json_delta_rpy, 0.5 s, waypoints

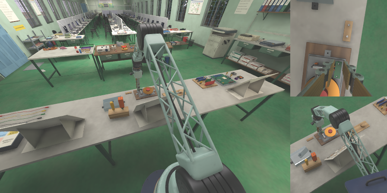R 1001 -11 84, 0 0 -100, 100 1 0, 28. Camera 59 186 810, 70 -22 -68, -29 -96 0

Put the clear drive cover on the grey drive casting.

{"arm": {"position": {"x": -0.1, "y": 0.1, "z": 9.7}, "rotation": {"roll": 0.0, "pitch": 0.2, "yaw": 0.0}}}
